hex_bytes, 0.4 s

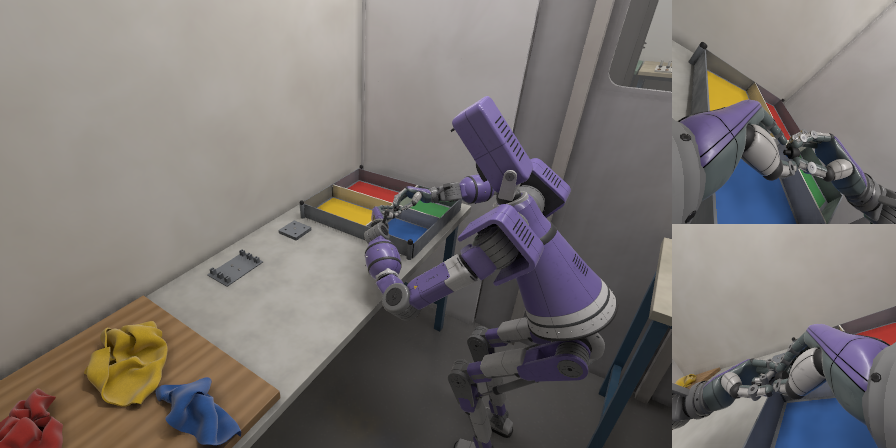R 232 811 1446, -74 42 -53, -66 -29 70, 13, tips 15 32 124, 21 59 125, 4 60 126, -12 53 122. L 211 820 1430, 77 16 62, 63 0 -78, 18, tips 15 -24 124, 15 -69 126, 6 -44 74, -10 -40 66. Base. Camera 1760, -1 52 85, 100 2 0

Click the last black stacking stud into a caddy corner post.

7EF7FE78C800800800FFF8008008008008008008008008008008008007D77F57C7800800800D22800800800800800800800800800800800800800800800
